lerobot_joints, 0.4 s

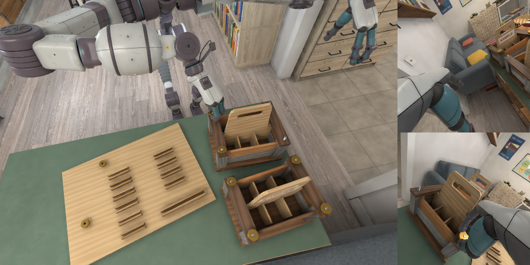R joints 146 37 -105 125 62 -72 87, 670 5 916, 2 3 -100, 99 16 2, 18, tips 22 40 152, 33 78 154, 9 80 154. L joints 83 72 -14 110 72 -94 24, 679 498 1046, 0 1 -100, -100 -1 0, 119, tips 21 14 152, 30 -130 154, 6 -130 154. Torso joints 280. Camera 1088 -155 1523, -49 11 -86, 34 94 -7
{"right_j1.pos": 145.7, "right_j2.pos": 36.7, "right_j3.pos": -104.8, "right_j4.pos": 125.0, "right_j5.pos": 62.1, "right_j6.pos": -71.6, "right_j7.pos": 86.6, "right_grip.pos": 15, "right_thumb_x.pos": 21.8, "right_thumb_y.pos": 40.1, "right_thumb_z.pos": 152.0, "right_index_x.pos": 32.9, "right_index_y.pos": 77.6, "right_index_z.pos": 154.0, "right_middle_x.pos": 8.5, "right_middle_y.pos": 79.8, "right_middle_z.pos": 153.6, "left_j1.pos": 83.1, "left_j2.pos": 71.7, "left_j3.pos": -13.5, "left_j4.pos": 110.4, "left_j5.pos": 71.5, "left_j6.pos": -93.5, "left_j7.pos": 23.6, "left_grip.pos": 100, "left_thumb_x.pos": 21.4, "left_thumb_y.pos": 13.5, "left_thumb_z.pos": 151.9, "left_index_x.pos": 29.9, "left_index_y.pos": -129.6, "left_index_z.pos": 153.6, "left_middle_x.pos": 5.8, "left_middle_y.pos": -130.1, "left_middle_z.pos": 154.5, "t1.pos": 279.5}

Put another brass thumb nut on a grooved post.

{"right_j1.pos": 146.4, "right_j2.pos": 26.1, "right_j3.pos": -104.7, "right_j4.pos": 120.4, "right_j5.pos": 69.5, "right_j6.pos": -94.8, "right_j7.pos": 119.1, "right_grip.pos": 3, "right_thumb_x.pos": 24.2, "right_thumb_y.pos": 69.7, "right_thumb_z.pos": 140.1, "right_index_x.pos": 31.4, "right_index_y.pos": 67.2, "right_index_z.pos": 150.6, "right_middle_x.pos": 8.5, "right_middle_y.pos": 63.7, "right_middle_z.pos": 146.6, "left_j1.pos": 82.7, "left_j2.pos": 71.9, "left_j3.pos": -13.3, "left_j4.pos": 110.6, "left_j5.pos": 71.6, "left_j6.pos": -93.2, "left_j7.pos": 23.7, "left_grip.pos": 100, "left_thumb_x.pos": 21.4, "left_thumb_y.pos": 13.5, "left_thumb_z.pos": 151.9, "left_index_x.pos": 29.9, "left_index_y.pos": -129.6, "left_index_z.pos": 153.6, "left_middle_x.pos": 5.8, "left_middle_y.pos": -130.1, "left_middle_z.pos": 154.5, "t1.pos": 281.0}
